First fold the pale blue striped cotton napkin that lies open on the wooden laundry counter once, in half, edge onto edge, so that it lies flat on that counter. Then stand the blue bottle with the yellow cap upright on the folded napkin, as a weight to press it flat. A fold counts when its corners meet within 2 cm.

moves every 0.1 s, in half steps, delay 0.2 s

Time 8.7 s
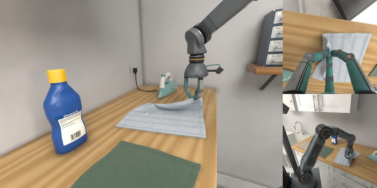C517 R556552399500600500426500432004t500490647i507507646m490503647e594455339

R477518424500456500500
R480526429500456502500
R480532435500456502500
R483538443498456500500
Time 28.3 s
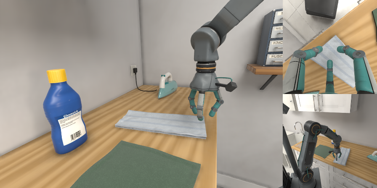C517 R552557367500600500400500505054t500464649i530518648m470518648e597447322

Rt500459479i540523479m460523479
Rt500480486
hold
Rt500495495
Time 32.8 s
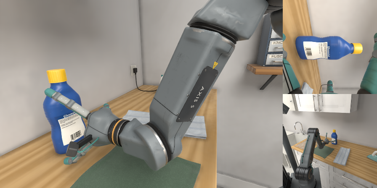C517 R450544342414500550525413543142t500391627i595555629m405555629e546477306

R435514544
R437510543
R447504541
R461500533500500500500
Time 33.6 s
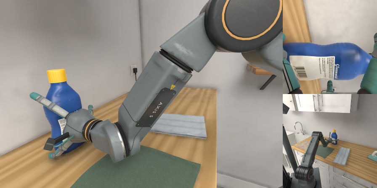C517 R431548354415500552526413542142t500391627i595555629m405555629e537490312

Rt500505504i495497503m505497503
hold
Rt500505504i495497503m504498503
Rt500506505i495497503m505497503
Ri495497503m505497503
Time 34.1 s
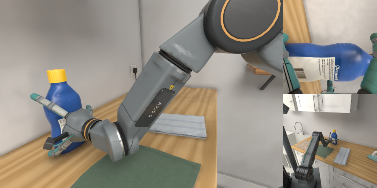C517 R431548354414500552526413542142t500395630i590552633m410552632e537490312

Rt500505504i495497504
Rt500505504i496498504m504497504
Rt500504504m504498504
Rt500504503i496498503m504498503
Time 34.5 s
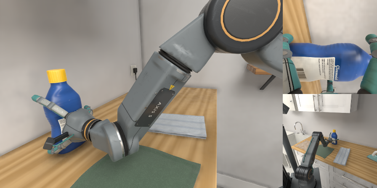C517 R431548354414500552526413542142t500401636i584549636m414549635e537490312

Rt500505504i495497504m505497504
Rt500506504i495497504m505497504
Rt500505503i496497503
Rt500505503i495497503m504498503
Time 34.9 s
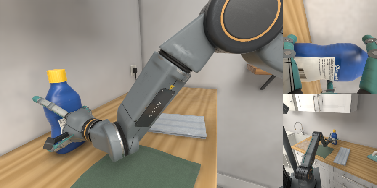C517 R431548354414500552526413542142t500407640i580546640m419547640e537490312

Rt500504502i495497503m505497503
Rt500503502m505497503
Rt500503502i497498502m504498503
Rt500503502i497499502m503498502
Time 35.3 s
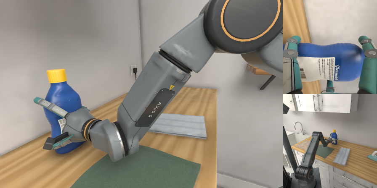C517 R431548354414500552526413542142t500413644i574543644m425544644e537490312

Rt500499499i497499502m504498502
Ri497498501m505497501
Ri496498501m499500500
Ri495497500
Rm498501500
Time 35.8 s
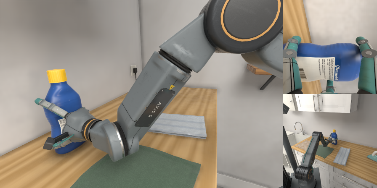C517 R431548354414500552526413543142t500413644i568540647m428541646e537490312

Ri496498500
Ri496498500
Rt500513505i492495502m510494504
Rt500524507i479488504m524486507
Rt500532507i465480502m537479506
Rt500529506i464481501m538478506
Ri466485501
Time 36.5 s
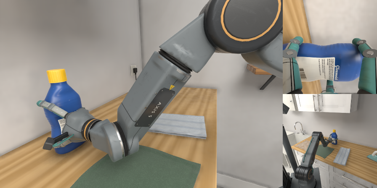C517 R431548354414500552526413543139t500419646i562535647m430540647e537490312

Ri467488500
Ri466490500m537480506
Rt500524504i466491500
hold
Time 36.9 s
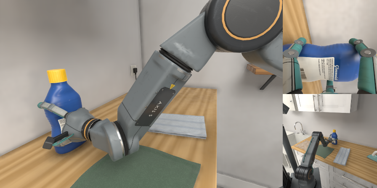C517 R431548354414501552526414544132t500424648i559530648m431540647e537490312

Rt500523504i465492500m538479506
R504494504502500502500
R510478503
R518456502500500504500t500522504i464493500m539479506
R537428505498498504500t500520503i465496499m541480506
R557412511497492506500t500521502i472491499m541483506
R586420523496486504500
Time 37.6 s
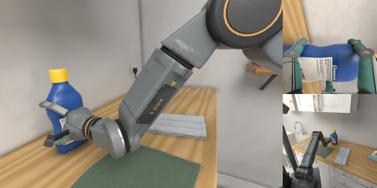C517 R432546354414501552526414545126t500429650i555525650m427536646e539488312

R603446535498480502500
R614470544502478500500
R618482546502476500500
R620488546502474500500
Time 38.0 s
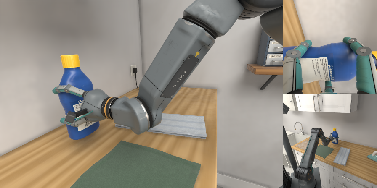C517 R445534358411499546525417549116t500438651i554515649m427534646e550474316

R620490546502474500500
R619490548502474500500
R619492548502474500500
R619490548502474500500
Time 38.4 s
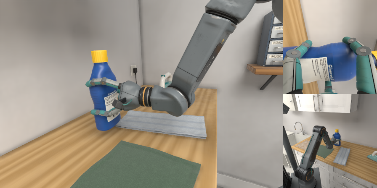C517 R466533366405499532518416552116t500438651i553514649m427533646e563466327

R621492548502474500500
R619490548502474500500
R618496546502476500500
R614508544502478500500
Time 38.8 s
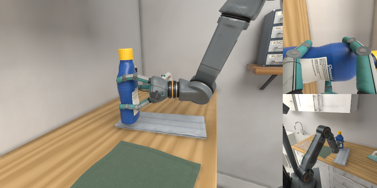C517 R486532374401499516510417554115t500439651i553513649m426533646e576463339

R606518541502482500500
R583526533502486500500
R560524523
R533516511
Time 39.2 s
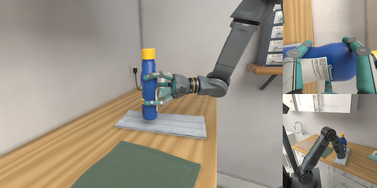C517 R506534382400499503502417555115t500439651i553513649m426533646e588463350

hold
hold
hold
R500502498500500498500
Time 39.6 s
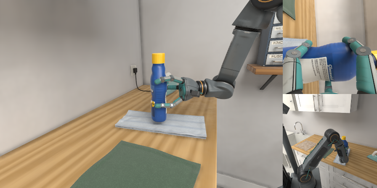C517 R514538385400499499500417555115t500439651i553513649m426533646e592466356

R500508498498500498500
R500508498
hold
hold
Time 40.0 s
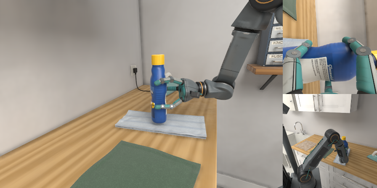C517 R514539385400500499500417556115t500439651i553513649m426533646e591467357

hold
hold
hold
R504492498
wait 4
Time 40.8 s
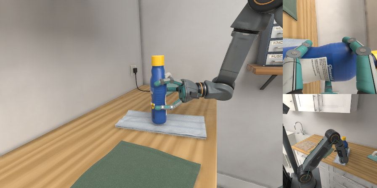C517 R514540384400500499500418557115t500439651i553513649m426533646e591467357

R502498498500500500500
R502504498498500502500
R502508498
R502508498
R504508498
R504508498
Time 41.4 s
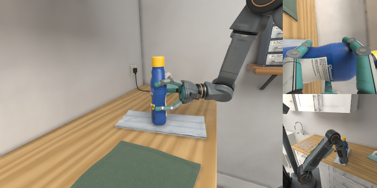C517 R514541384400499499500418558115t500439651i553513649m426533646e590468358

R502508500
R502508500m541485507
R502510500t500511501
R502494500
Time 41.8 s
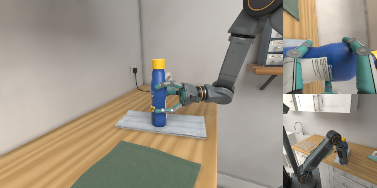C517 R514543384400499499500418558115t500439651i553513649m427534646e589470360

hold
hold
hold
hold
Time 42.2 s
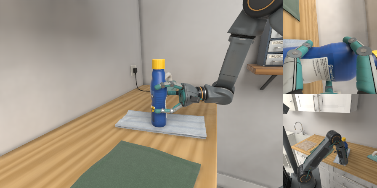C517 R514543384400499499500419558115t500440651i554514649m427536646e589470360

hold
R504496500t500509501i474499499m539481506
R504500500500500500500t500500499i484505502m527488507
R506500497t500474492i512521499m500504500
Rt500457480i536536485m481518486
Rt500459479i539537479m476518481
R504496498t500476484i531525478m480516483
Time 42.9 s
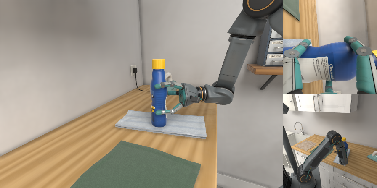C517 R514544384400499499500419558133t500425647i561523650m425537645e590470360

R504498498t500491492i513511488m491507491
R506498497m498502498
hold
R508498497
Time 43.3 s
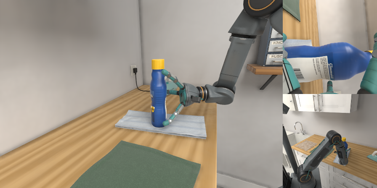C517 R515543384400499499500419558142t500392628i596555628m404555628e590470360

R522496498
R544492498
R568486498
R586482499
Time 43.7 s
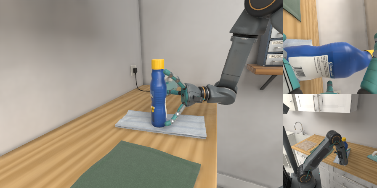C517 R517543384400499499500419558142t500392627i596555628m404555628e591470360

R592474498
R590466498
R576462500
R558466499
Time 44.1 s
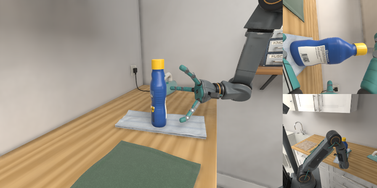C517 R532540383400499500500419558142t500392627i596555628m404555628e601466360

R534478499
hold
hold
hold
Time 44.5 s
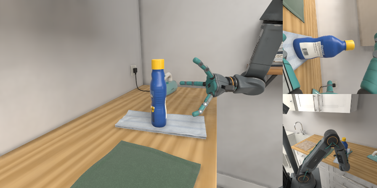C517 R541535383400499499500419558142t500392627i596555628m404555628e609462357

hold
hold
R500498500
hold
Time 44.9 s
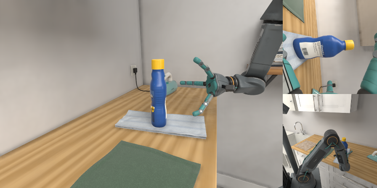C517 R541535383400499499500419558142t500392627i596555628m404555628e610462356

hold
hold
hold
